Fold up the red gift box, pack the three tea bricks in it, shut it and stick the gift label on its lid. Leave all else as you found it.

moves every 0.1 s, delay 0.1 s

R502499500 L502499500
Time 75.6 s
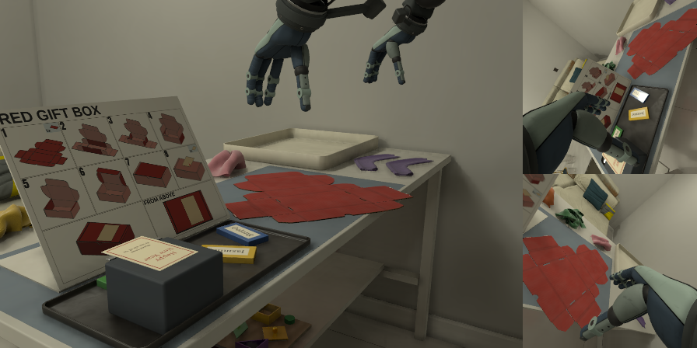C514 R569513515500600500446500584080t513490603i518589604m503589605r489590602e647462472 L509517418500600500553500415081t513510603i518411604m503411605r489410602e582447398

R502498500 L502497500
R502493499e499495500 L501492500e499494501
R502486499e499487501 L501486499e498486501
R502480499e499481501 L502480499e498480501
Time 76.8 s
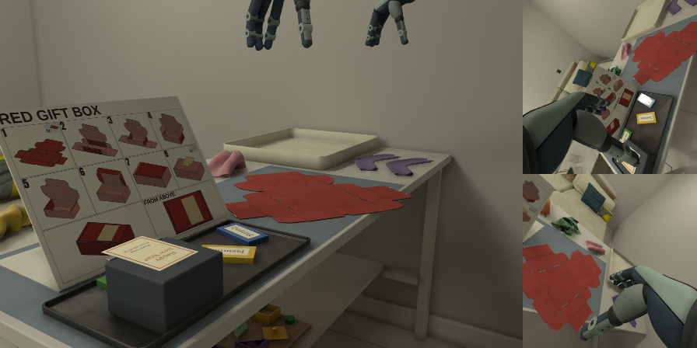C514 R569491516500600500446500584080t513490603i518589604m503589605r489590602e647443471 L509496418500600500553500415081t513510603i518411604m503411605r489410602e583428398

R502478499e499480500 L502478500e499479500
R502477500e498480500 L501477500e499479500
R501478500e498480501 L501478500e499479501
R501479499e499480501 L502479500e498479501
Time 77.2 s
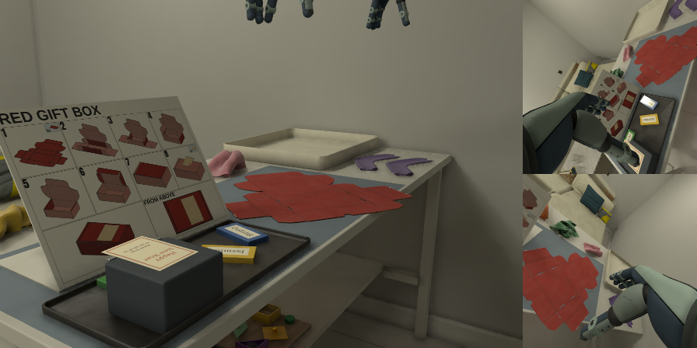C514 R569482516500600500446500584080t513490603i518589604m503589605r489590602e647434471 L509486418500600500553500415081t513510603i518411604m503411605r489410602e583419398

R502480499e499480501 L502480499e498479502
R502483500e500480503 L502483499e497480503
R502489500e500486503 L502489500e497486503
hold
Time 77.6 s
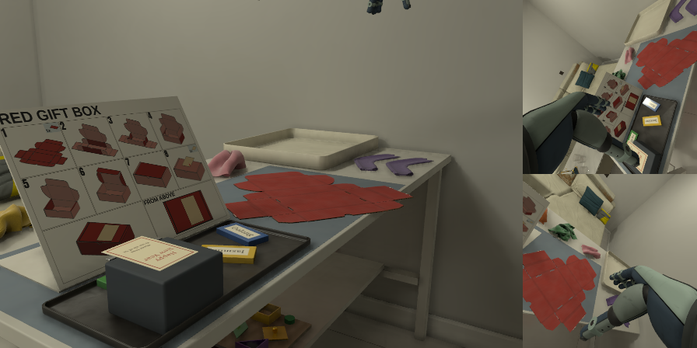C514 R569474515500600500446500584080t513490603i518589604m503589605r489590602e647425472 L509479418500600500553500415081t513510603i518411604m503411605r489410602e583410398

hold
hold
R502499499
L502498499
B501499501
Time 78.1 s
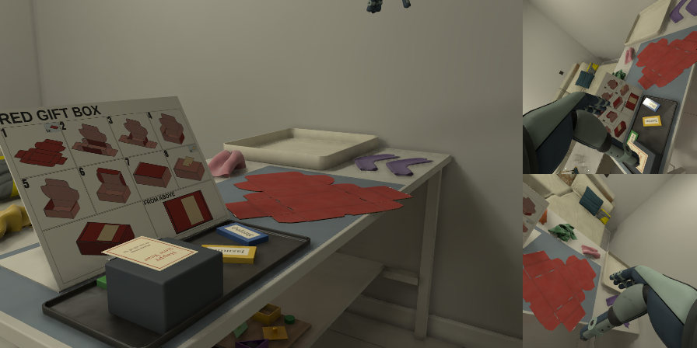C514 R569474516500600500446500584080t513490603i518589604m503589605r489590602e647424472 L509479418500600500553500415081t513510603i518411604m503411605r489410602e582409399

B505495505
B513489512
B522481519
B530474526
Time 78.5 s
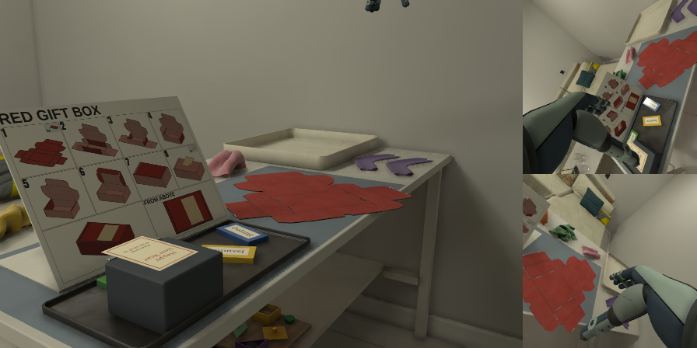C514 R568474516500600501445500584080t513490603i518589604m503589605r489590602e647424475 L510479417500600500555500416081t513510603i518411604m503411605r489410602e583409401

B536469532
B542465537
B547461541
B550458544
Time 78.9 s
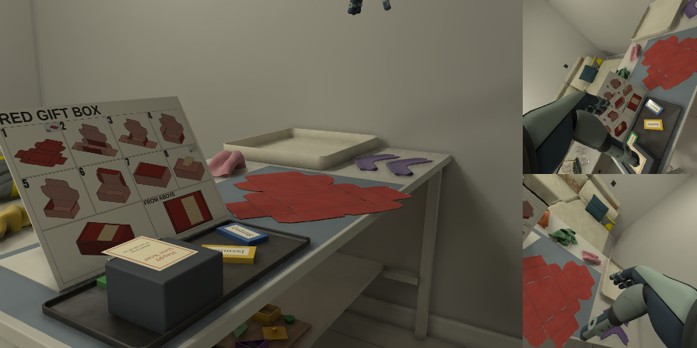C514 R561474527500600500439500579080t513490603i518589604m503589605r489590602e642424494 L511479425500600500561500421081t513510603i518411604m503411605r489410602e585409415

B552457546
B552457546
B551457545
B548459542
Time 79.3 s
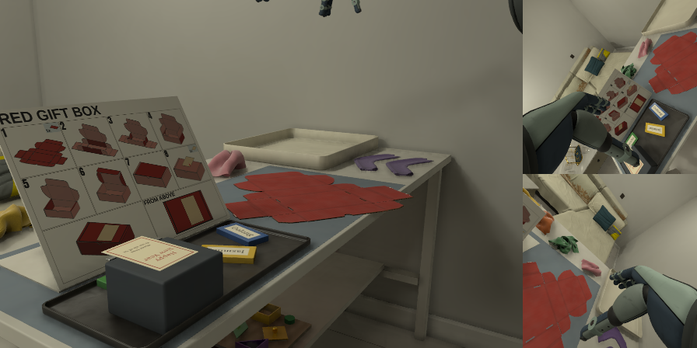C514 R546474544500600500428500569080t513490603i518589604m503589605r489590602e632424521 L511479435500600500572500431081t513510603i518411604m503411605r489410602e586409434

B545463539
B539468534
B532473529
B525478523
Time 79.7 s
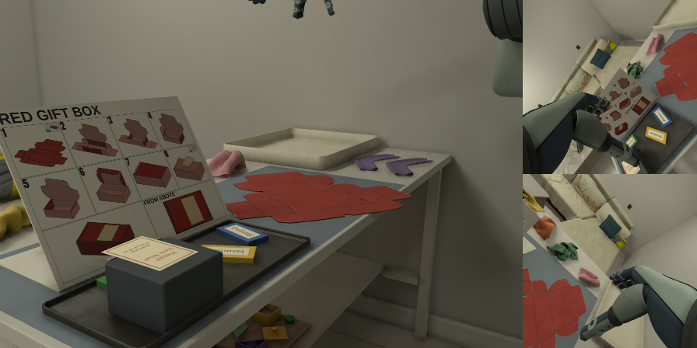C514 R533474556500600500421500561080t513490603i518589604m503589605r489590602e621424543 L511479444500600500579500439081t513510603i518411604m503411605r489410602e585409451

B517485515
B509492508
hold
hold
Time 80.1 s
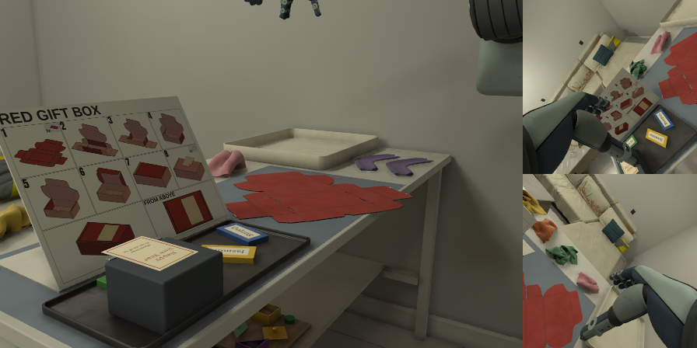C514 R526475561500600500417500556080t513490603i518589604m503589605r489590602e615423552 L510479448500600500583500444081t513510603i518411604m503411605r489410602e585408458

hold
hold
hold
hold
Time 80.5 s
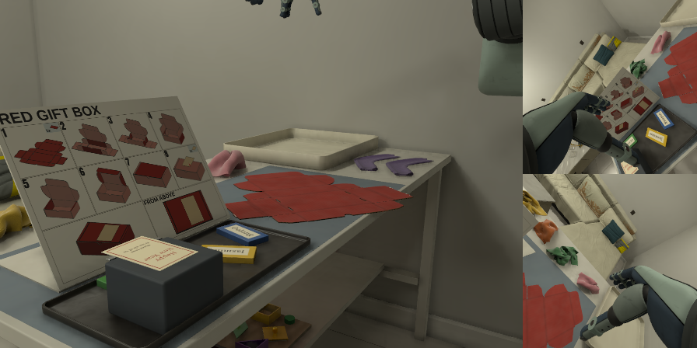C514 R526474560500600500417500556080t513490603i518589604m503589605r489590602e615424552 L510479446500600500583500444081t513510603i518411604m503411605r489410602e584409458

hold
hold
hold
hold
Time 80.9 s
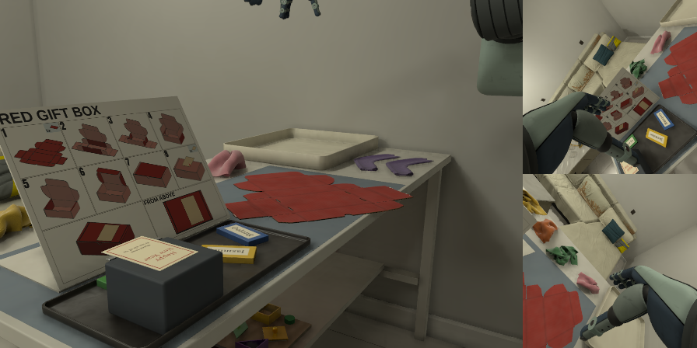C514 R525474561500600500417500556080t513490603i518589604m503589605r489590602e615424552 L510479447500600500583500444081t513510603i518411604m503411605r489410602e584409459

Lm500501500
Li498500500m500516499r500509501
Li496500500m500537488r500536496
Li496500500m501547468r502554473
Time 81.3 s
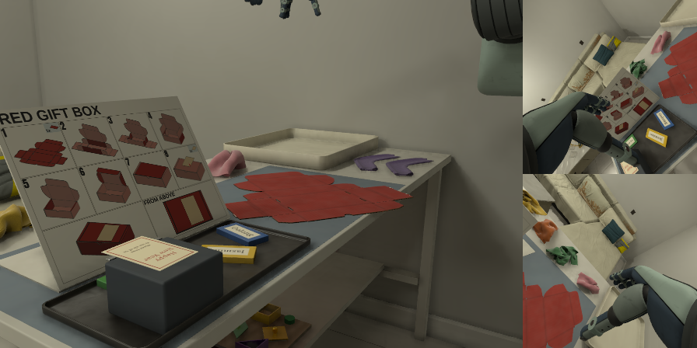C514 R525474560500600500417500556080t513490603i518589604m503589605r489590602e615424552 L510479447500600500583500444081t513510603i517411604m503415605r489412602e584409459

Li497500500m502535463r502544457
Lr502521462
hold
Lm500501494
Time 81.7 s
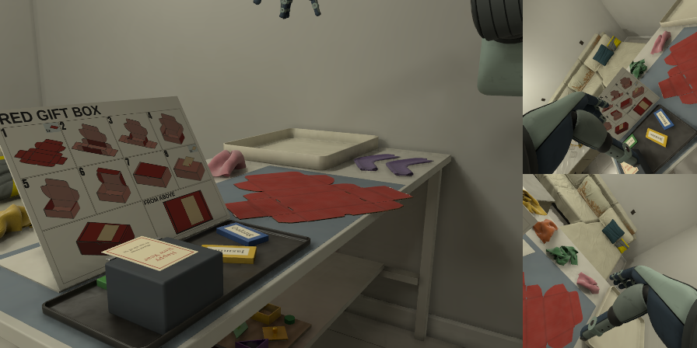C514 R525474560500600500417500556080t513490603i518589604m503589605r489590602e615424552 L510479447500600500583500444061t513510603i513411604m505463569r491467564e584409459

Lm500500496r500499496
Rm500499500 Lm500500497
Ri498500500m500484499r500491501
Ri496500500m500463488r500464495
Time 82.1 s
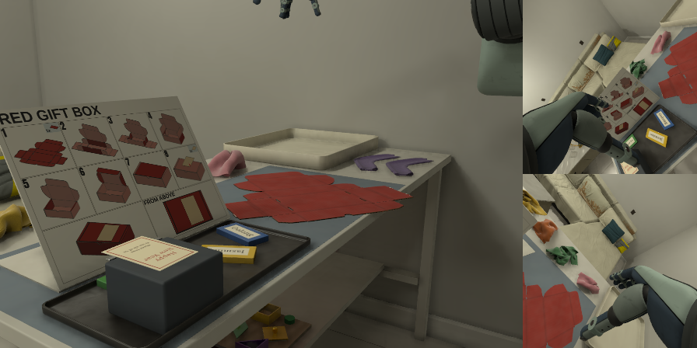C514 R525474560500600500417500556080t513490603i518589604m503589605r489590602e615424552 L510479447500600500583500444061t513511603i513411604m505463563r491467557e584409459

Ri496500500m501453468r502446473
Ri497500500m502465463r502457456
Rr502480461
Rr501497479
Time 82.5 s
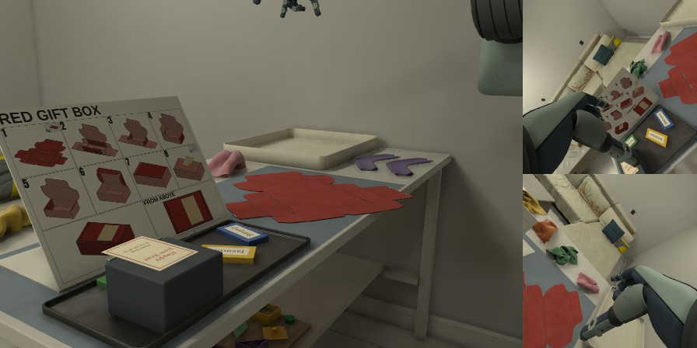C514 R525474560500600500417500556062t513490603i514589604m504541577r491536578e615424552 L510479447500600500583500444061t513511603i513411604m505464563r491466556e584409459

Rm500499494
Rm500500496r500500497
Rm500500497 L501500501499501500500
L500503504498503499500
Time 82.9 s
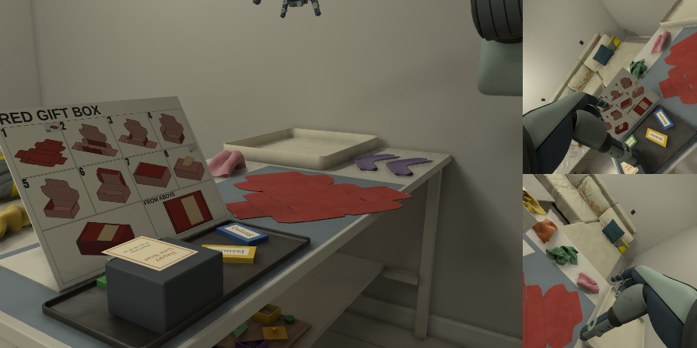C514 R525474560500600500417500556060t513489603i513589604m505537564r492533557e615424552 L510479447500600500583500444061t513511603i513411604m505464563r491466556e584409459

L497507510495507498500
L493514516492513497500e485505508
L490520523489518496500e480508510
L489527529487523495500e475511513
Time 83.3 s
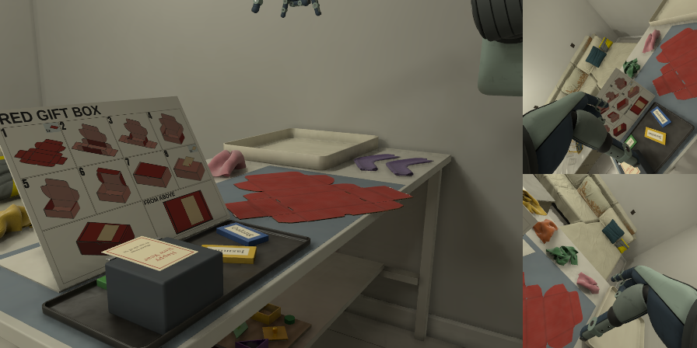C514 R526474560500600500417500556060t513489603i513589604m505536563r492533556e615424552 L508482451502600493576493435061t513511603i513411604m505464563r491466556e581410461

L488533535486527495500e471514516
L490540542486531494500e468518518
L493546548488535493500e466523519
L498551553490538492500e464528520
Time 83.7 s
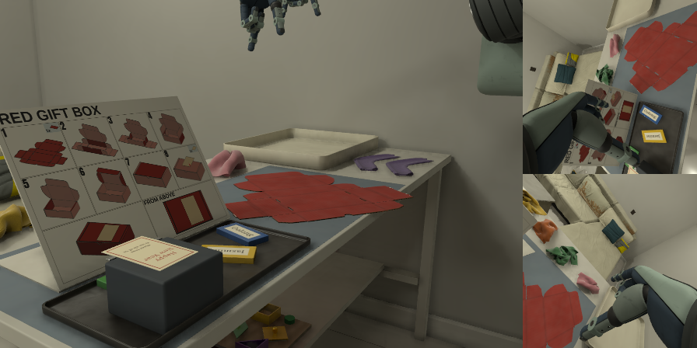C514 R525474560500600500417500556060t513489603i513589604m505536563r492533556e615424552 L502496464504596471545473415061t513511603i513411604m505464563r491466556e569416467

L503555557493539492500e465532520
L510557561497539491500e466535519
L517556562500538491500e468538518
L523554562504537491500e472540517
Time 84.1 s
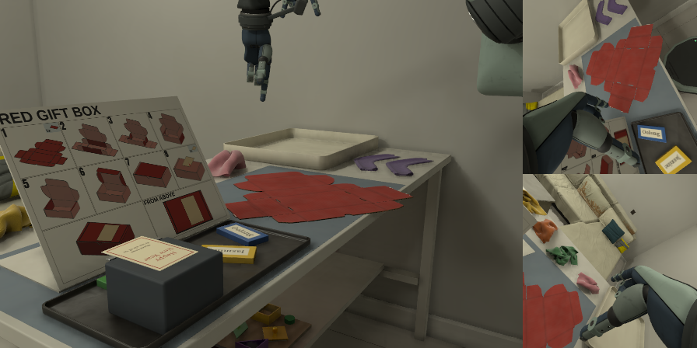C514 R525474561500600500417500556060t513489603i513589604m505536563r492533556e615424552 L502520488496592461488461409061t513511603i513411604m505464563r491466556e555429476

L528550560507534491500e475542514
L531545556510530492500e478541512
L533538552512526492500e482540510
L532530546512523492500e485538507
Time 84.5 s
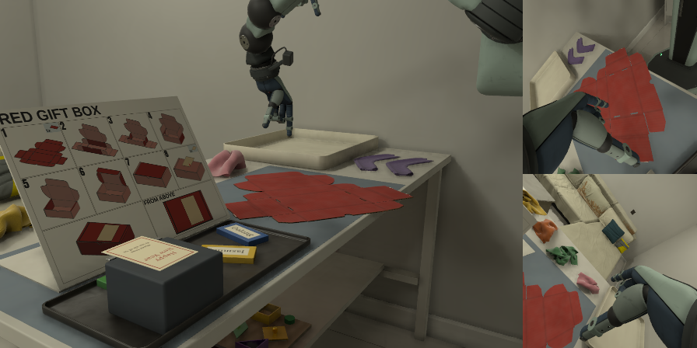C514 R525474561500600500417500556060t513489603i513589604m505536563r492533556e615423552 L512542514491596473440473425061t513511603i513411604m505464563r491466556e544445482

L529524540512519493500e488535505
L525518534511514494500e491530504
L521513527510510495500e494525503
L516509519508508497500e495520502
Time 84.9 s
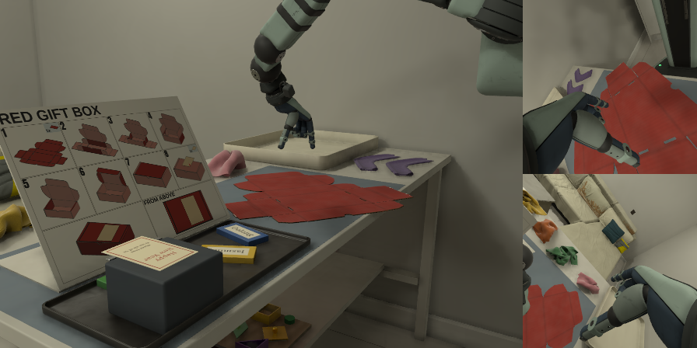C514 R525474561500600500417500556060t513489603i513589604m505536563r492533556e615423552 L524554533497600491418492443061t513511603i513411604m505464563r491466556e539459485

L511505512506505498500
L506502506503502499500
L503500502
hold
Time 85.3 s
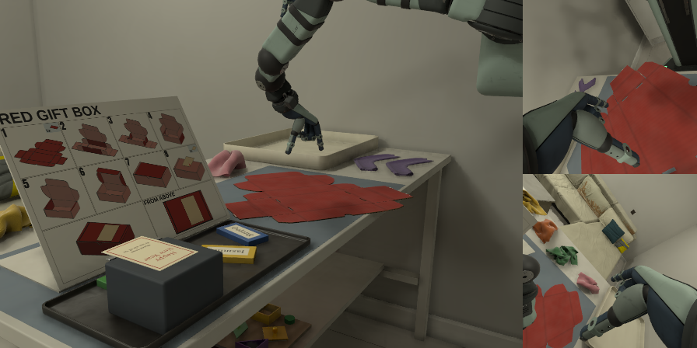C514 R525474561500600500417500556060t513489603i513589604m505536563r492533556e615424552 L529556539500600500414500449061t513511603i513411604m505464563r491466556e538464486

hold
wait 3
L502499499
L503499499
hold
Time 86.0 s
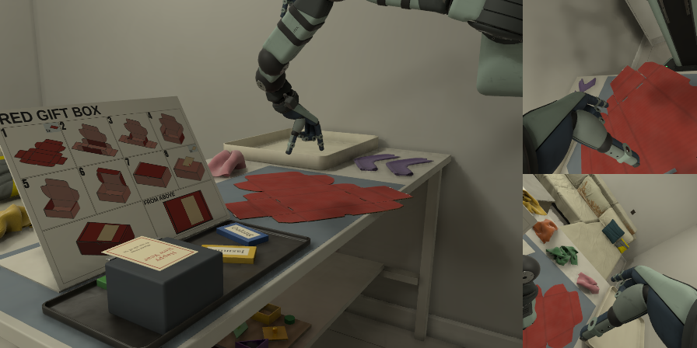C514 R525474561500600500417500556060t513489603i513589604m505536563r492533556e615424552 L529556539500600500414500449061t513511603i513411604m505464563r491466556e538464486

L502499500
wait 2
R502503501500501500500
R503513503500503499500
R505529506501506498500
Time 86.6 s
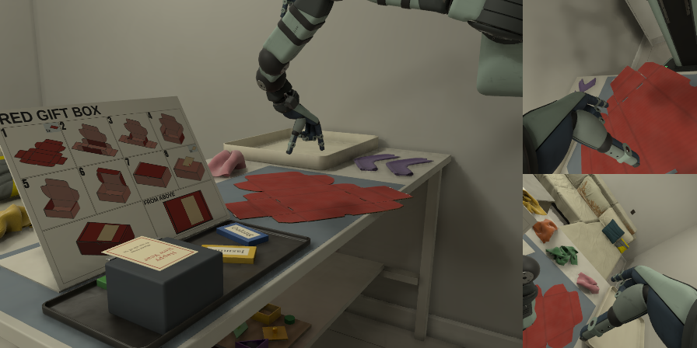C514 R525474561500600500417500556060t513489603i513589604m505536563r492533556e615424552 L529556539500600500414500449061t513511603i513411604m505464563r491466556e538464486

R508545510502510498500
R513559512503512497500
R520569512503513497500
R528576510504513498500
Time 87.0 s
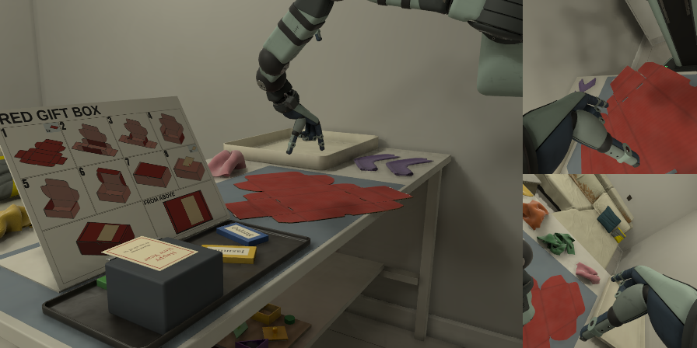C514 R528493564504600502426501567060t513489603i513589604m505536563r492533556e611428555 L529556539500600500414500449061t513511603i513411604m505464563r491466556e538464486

R535578507504512500500
R541577503504509501500
R546571498503506502500
R549564493501504502500e485529512
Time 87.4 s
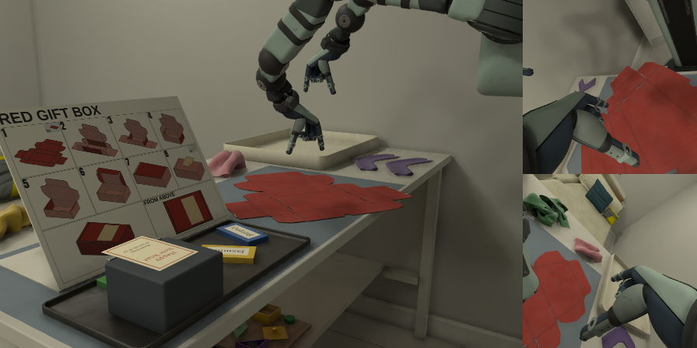C514 R542526568506600507438498578060t513489603i513589604m505536563r492533556e605437560 L529556539500600500414500449061t513511603i513411604m505464563r491466556e538464486

R548554490498503503500e487529512
R545544488497501503500e489526510
R541533487496500503500e492521509
R534524487495499502500e494517506
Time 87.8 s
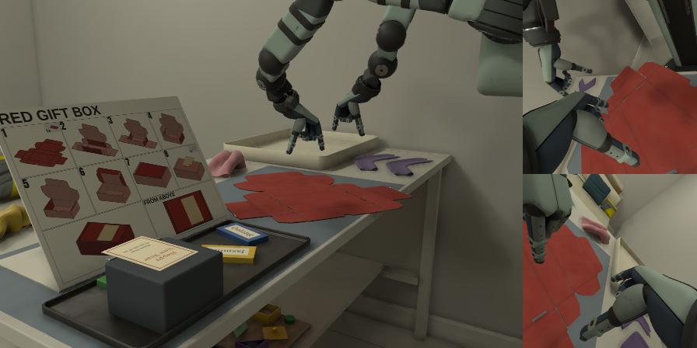C514 R562550564502600506441497581060t513489603i513589604m505536563r492533556e599448564 L529556539500600500414500449061t513511603i513411604m505464563r491466556e538464486

R524515491496500501500e497512506
R514508494498500501500
hold
hold
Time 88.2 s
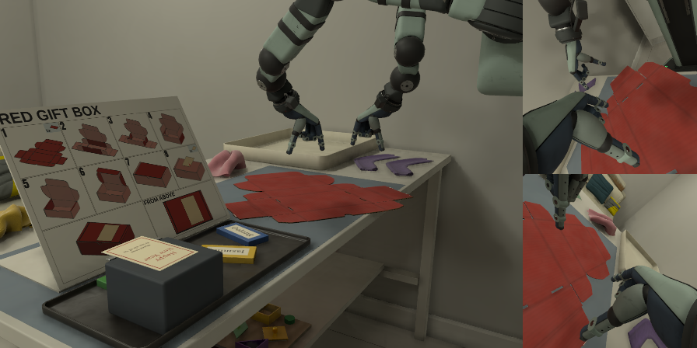C514 R572558560500600500441499580060t513489603i513589604m505536563r492533556e597454566 L529556539500600500414500449061t513511603i513411604m505464563r491466556e538464486

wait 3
R502499500
hold
hold
R501501499 L502501499
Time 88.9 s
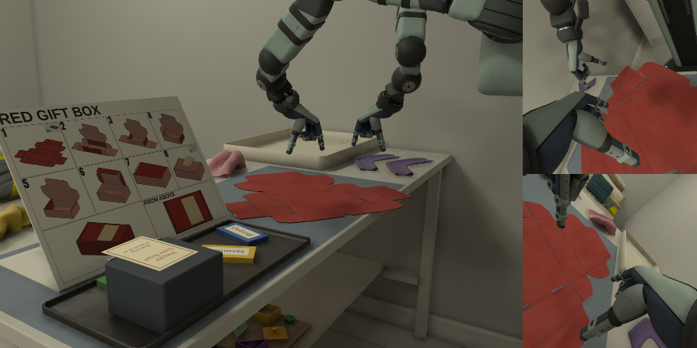C514 R572558560500600500441499580060t513489603i513589604m505536563r492533556e597454566 L529556539500600500414500449061t513511603i513411604m505464563r491466556e538464486

R500511497t500503501i500497501 L503512499t500496501i500503501
R499525495t500507501i500493501 L504526499t500493501i500507501
R498540493t500510501i500490501 L504542500t500490501i500510501
R497549492t500511500i500490500 L505551501t500490500i500510500
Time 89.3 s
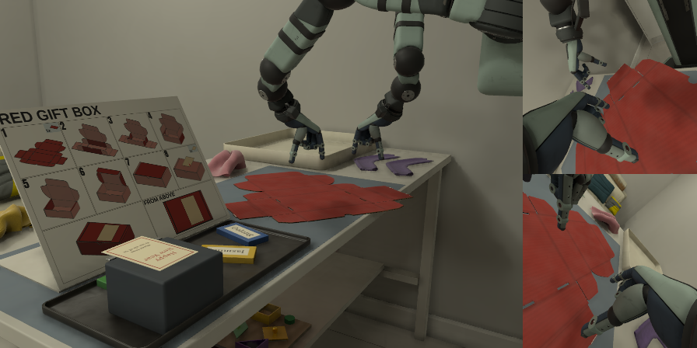C514 R572565559500600500441500580053t513494604i513583605m505536563r492533556e595458564 L530564539500600500414500449053t513505604i513417605m505464563r491466556e538468487

R498545493t500511500i500490500 L506547500t500489500i500510500
R499535495t500511500i500494500e496537500 L504537500t500489500i500506500
R501525497t500506500i500494500e501533510 L503526500t500494500i500506500
R502519499t500501500i500498500 L502519500t500499500i500502500
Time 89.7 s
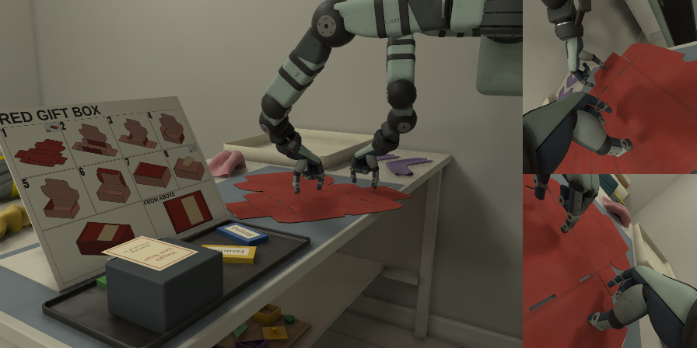C514 R571583556500600501441500580034t513508605i513572605m505536563r492533556e590476561 L532583539500600500414500449034t513492604i513428605m505464563r491466556e538485489

R502511501t500509500i500489500m500500499r500500499 L501510500t500490500i500511500m500500499r500500498
Rt499500500i500498500r500501500 Lt499500500i499502500r500500499
Rt500503500i500498500
Rt500515498i501486498m500500499r500500499 Lt501485498i502516498m500500499r500500499
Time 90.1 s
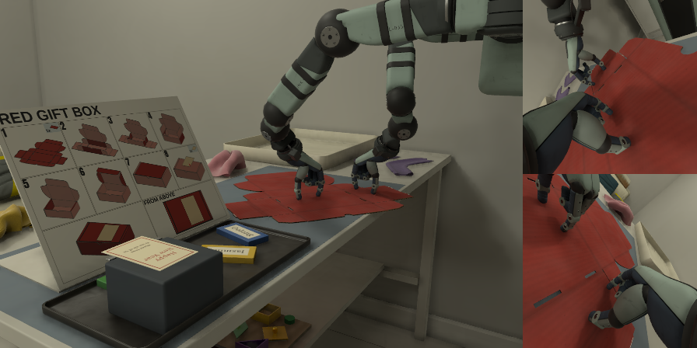C514 R571586556499600500441499580030t513509604i513567605m505536562r491534555e591482563 L532586539500600501414500449031t513490605i512431605m505463562r491466555e539490489

Rt502527495i503474494m500500497r500500497 Lt502473494i503528493m500500497r500500497
R501504502500499499500i503475494 L501504500t502472494i503529493
R500504505500498500500t501517497i500493498m500500497r500500498 L503504501500498499500t501487497i501509498m500500497
R500502509500497501500t499487502i497520504m500500502r500500503 L504502502500496500500t499518504i498480505m500500502r500500503
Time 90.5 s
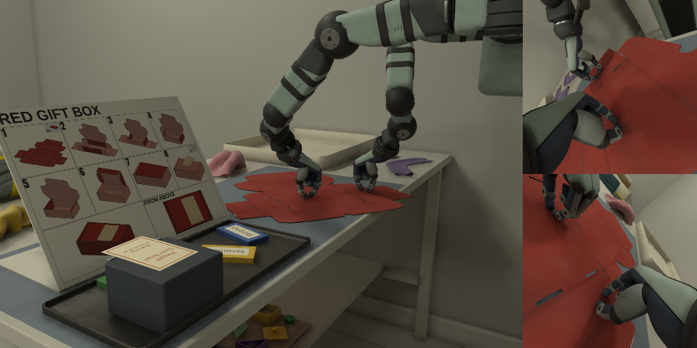C514 R571586556500600500440500580000t514529601i515544600m505537559r492534553e591482563 L532587540500600500414500449000t514467600i515457599m505463559r491466552e539491489

R500501511501495500500t498476504i497523505 L504501502500494500500t498528505i498476506m500500502
R500501514501493500500t497475503i498519503 L504501503500493500500t497531504i498478504
R499503515500491499500t496478501i499514502m500500502 L504503503499491500500t497527501i498482502m500500502
R499504517500490499500t495483500i500510501 L504504503499490500500t498520499i499486500
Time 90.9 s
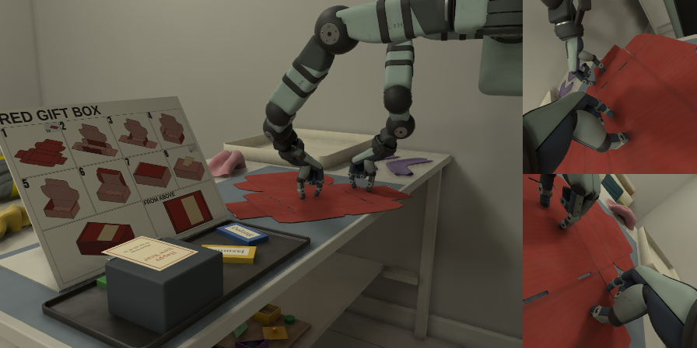C514 R570586561499600500433499575026t516512605i513565605m505536561r491534556e592479567 L533586541500600501419500442026t513488605i513437605m505463561r491466555e539489489

R499505519500489499500i500508500 L505504504500489500500t499506499i498487500
R497505522500489499500t499504500i499510500 L506504506500489500500t500492500i498488500
R496504523499489499500t501510500i499512500 L506504508499488500500t501488500
R495504523499488499500t501511500i498514501 L506504508499488500500t501490500i499491499
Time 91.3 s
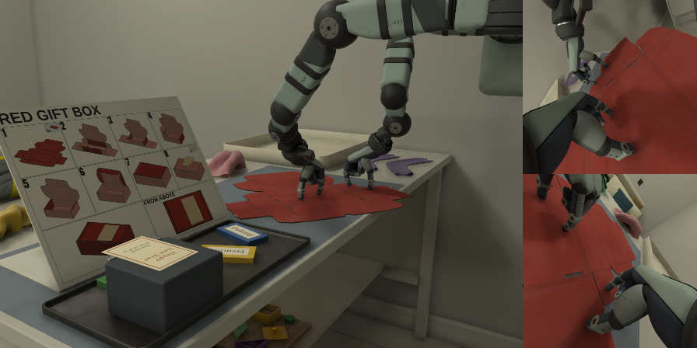C514 R568586568499600501422499563035t512502605i514562604m505536562r491534556e596475574 L534586543500600501429501430037t512497604i512432605m505464562r491466555e538486489

R495504522500488499500t501510500 L506504508499488500500
R495504521500489499500t500510500i498511500 L507504507499488500500t501494500
R495505520500489499500t499509500 L508503506500489500500t501492500i500499500
R495505518499490499500t499503500 L508503505500490500500t502490501i500502501
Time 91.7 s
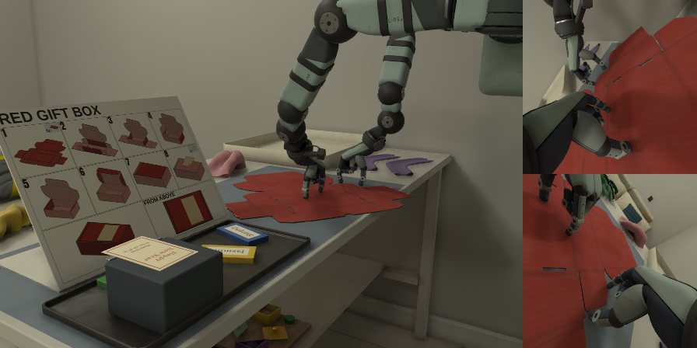C514 R565586576500600501413499549029t513512605i512572605m505536562r491534556e599471579 L536586546500600500442500418039t511496604i512424604m505464562r491466555e538484489

R495502514499491500500t499500500i500496500 L507503504500491500500t503489500i500503501
R496501512500492501500t498501500i501492501 L506503503500492499500t503490500i500503501
R497501510500493500500t499514498i502487500m500500499r500500499 L505504502500493499500t503492500
R498502507500495500500t501529493i503474496m500500497r500500497 L504504502500495500500t502494500i500500501
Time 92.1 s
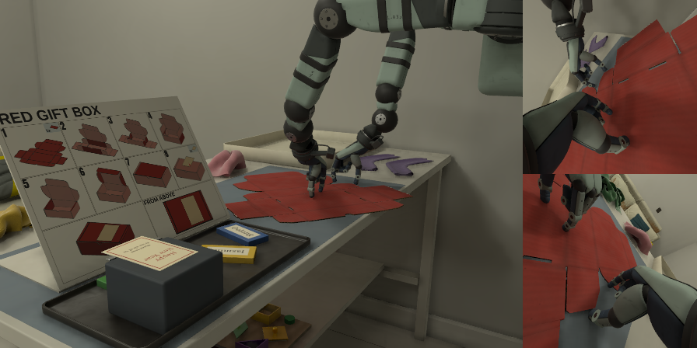C514 R563586581500600500407500537030t514511605i513570606m505536562r491534556e601470581 L538586547500600501453501412028t512488604i512432605m505464562r491466555e538481490

R499502505500497500500t503537487i504464488 L504504501499497500500i500499500
Rt499488501i499505500m500500501r500500501 L503504501499498500500
Rt498476505 Lt502498500
Lt501499500i499495500
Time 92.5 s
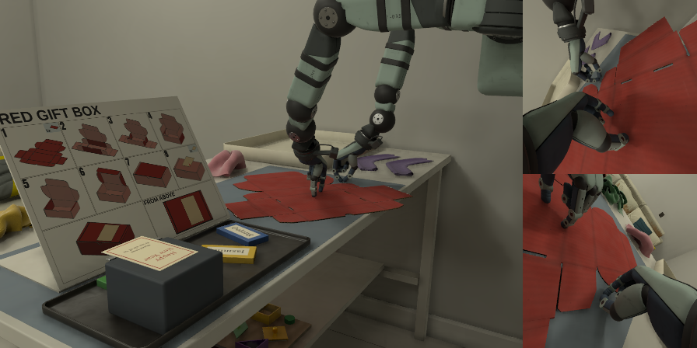C514 R562587583500600500406500534002t514529601i514551603m505536561r492534554e602471582 L538586548500600500456500410024t513485604i513435605m505464562r491466555e538481490

Rt499487502i499514502 Lt501500500
Rt500492501i500509501 L502504499t501501500i499495500
Rt500494500i500508500 Li499495500
Rt500496500 Lt501502500i499494500
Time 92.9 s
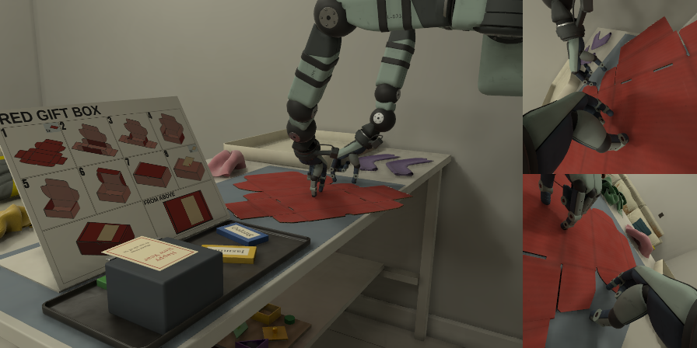C514 R562586583499600500406499534028t513510605i513566605m505536562r491534556e602471582 L539586548500600500456500410024t513485604i513434605m505464562r491466555e538481490

L501503499t501503500
R500500500t500498500i499507500 L500500499t501503500i500494500
R501498500t500499500 L500495500t501504500i500495500
R501493500 L500491500e497495496
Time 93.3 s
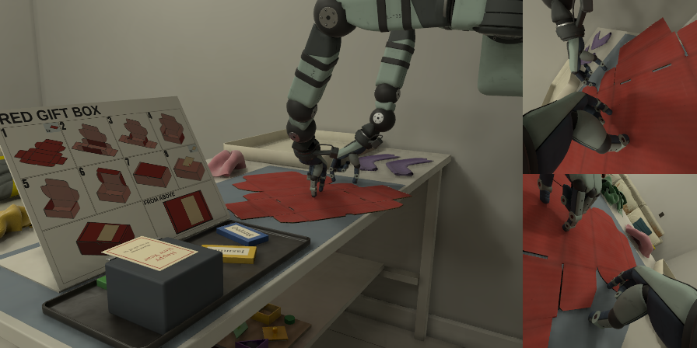C514 R562586583500600500406500534032t513508605i513570605m505536562r491534556e602470582 L538586548500600500456500410028t514487604i512430605m505464562r491466555e538481490

R503487497500499500500t500502500i500501500 L499488502t499498500i500501500e497495496
R508483479499494500500t500503500i500496500 L485490514t499495500i501505500e501506503
R515484460497489499500i501495500 L471494526
R517488450496486499500 L473503524t499496500i500505500
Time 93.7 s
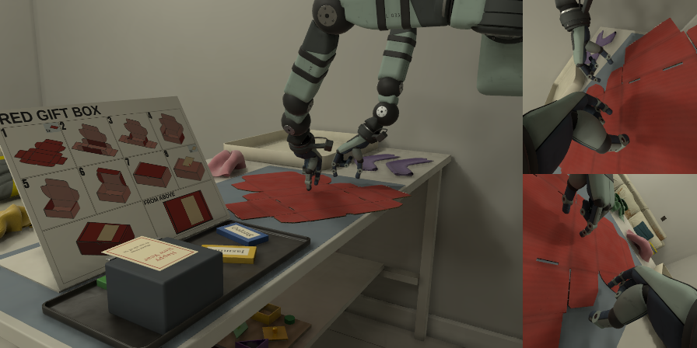C514 R564581577500600499404501528031t513510604i512571605m505536562r491534556e602466581 L534582553500600500457500410026t513486604i513431605m505464562r491466555e538479489

R518492448496485499500i500497500 L483510514t500497500i500505500
R518494446497484499500 L493507506t500497500i500505500
R518496446498484500500i500499500 Lt500497500i500505500
R519499444499483501500 L501499499t500497500i500505500
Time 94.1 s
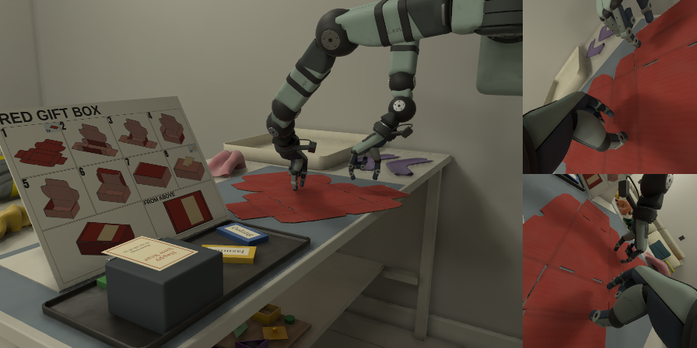C514 R571578558502600494400503509028t513511604i513568605m505536562r491534556e600462576 L527585558500600500456500410020t513482604i513436605m505464562r491466555e540490492

R519502443499483501500 Lt500497500i500505500
R519502444499483501500 Lt500497500i500505500
R519502445499483501500e491515488 Lt500496500i500505500
R517502449499484501500e494518493 Li500505500
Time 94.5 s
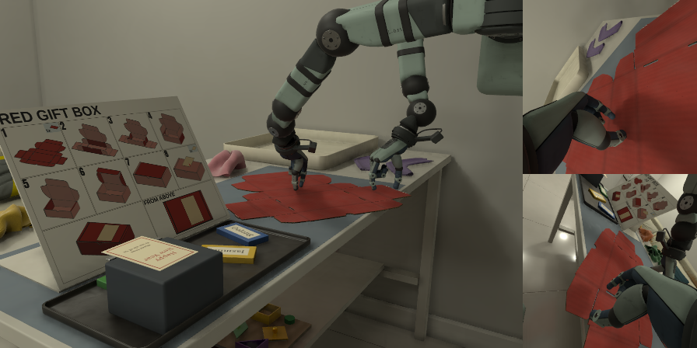C514 R580578531503600494402501480028t513511605i513567605m505536562r491534556e594465568 L527584558500600500457500410013t513479604i513443605m505464562r491466555e540490492

R515504455499486501500e495520497 Lt500496500i500505500
R509511471500491501500e498526502 L501502500t500496500i500505500
R504518488500496500500e500526506 L501505500t500496500i501505500
R501520499 L501506500t500496500i501505500
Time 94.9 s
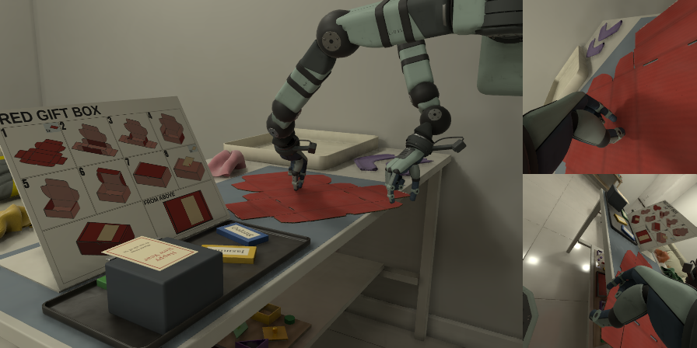C514 R584582516502600494407500464028t513511605i513567605m505536562r491534556e592474566 L527585558500600500457500410006t513474604i513449605m505464562r491466555e541490492

R500517502 L502505500t500496500i501505500
R500510501 L501505498t500496500i500505500
L501506497t499494500i500505500
L501506497i500505499
